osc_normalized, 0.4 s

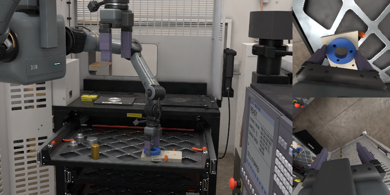R 579 -276 1628, 0 0 -100, 0 -100 0, 94. L 342 466 1086, 0 0 -100, 0 100 0, 87. Base. Camera 1120 -1177 1726, -44 88 -20, 89 45 2

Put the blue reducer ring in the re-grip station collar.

[0.000, 0.000, 0.000, 0.000, 0.000, 0.000, -1.00, -0.194, 0.176, 0.396, 0.000, 0.000, 0.000, -0.64, 0.000, 0.000, 0.000]
